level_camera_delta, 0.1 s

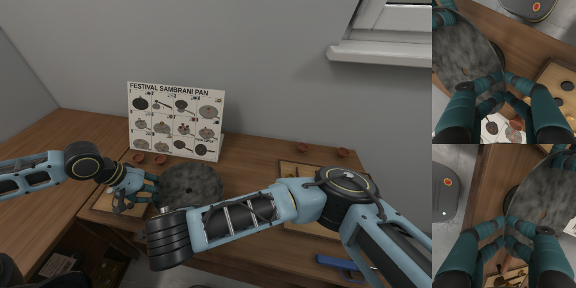R -70 481 177, 0 90 43, -15 -43 89, 0, tips 19 -2 129, 19 10 129, -19 9 130, -19 -3 129. L -191 482 263, 41 90 13, -89 43 -15, 0, tips 19 4 129, 19 -9 130, -19 -7 130, -19 6 130. Base. Head 12 45. Camera 589, 0 71 71, 100 0 0

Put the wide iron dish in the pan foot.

R502507499503500497500t500520488i500464474m500465474r500535468 L500506500505501499501t499481489i501536473m501534473r501462466 B500500500
